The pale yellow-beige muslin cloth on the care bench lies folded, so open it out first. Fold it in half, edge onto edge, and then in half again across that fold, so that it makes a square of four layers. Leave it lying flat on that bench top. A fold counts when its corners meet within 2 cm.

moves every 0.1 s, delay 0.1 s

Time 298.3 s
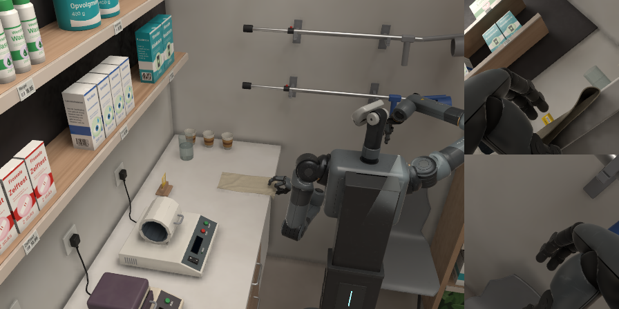C532 R681760707500600500494500600060t517508624i527585624m506585625r487540567e745705620 L551825697414545521544589489045t517484624i526423625m506422624r487460567e564813604

L500489501
L500491501
L500495500
hold
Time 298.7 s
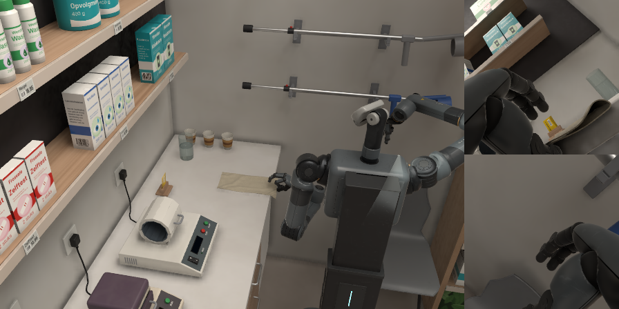C532 R681760707500600500494500600060t517508624i527585624m506585625r487540567e745705620 L551821697414545522544589490045t517484624i526423625m506422624r487460567e563813604

hold
L500499500t500499500i500501500m500501500
L500498500t500495500i500505500m500505500
hold
Lt500495500i500505500m500504500
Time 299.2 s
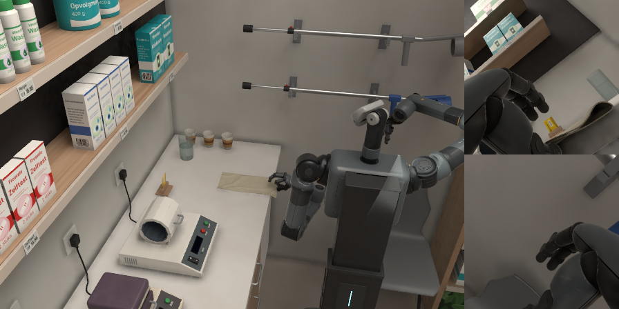C532 R681760707500600500494500600060t517508624i527585624m506585625r487540567e745705620 L551820697414545522544589490040t517482624i526426625m506425624r487460567e563813604

Lt500495500i500505500m500504500
Lt500495500i500505500m500504500
Lt500495500i500505500m500504500
Lt500495500i500505500m500504500
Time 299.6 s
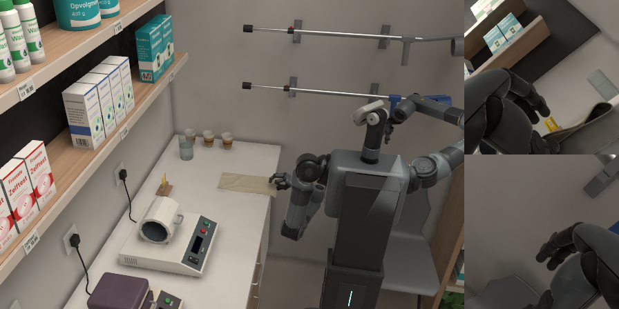C532 R681760707500600500494500600060t517508624i527585624m506585625r487540567e745705620 L551820697414545522544589490029t517476624i525432625m506430624r487460567e563813604

Lt500495500i500505500m500504500
Lt500495500i500505500m500504500
Lt500495500i500505500m500504500
Lt500495500i500505500m500504500
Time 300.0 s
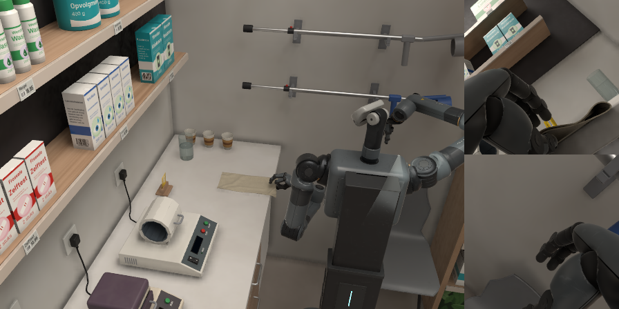C532 R681760707500600500494500600060t517508624i527585624m506585625r487540567e745705620 L551820697414545522544589490017t517470624i525438625m506435624r487460567e563813604

Lt500494500i500505500m500504500
Lt500494500i499505500m500505500
Lt500494500i499506500m500505500
Lt500494499i499506499m500505500
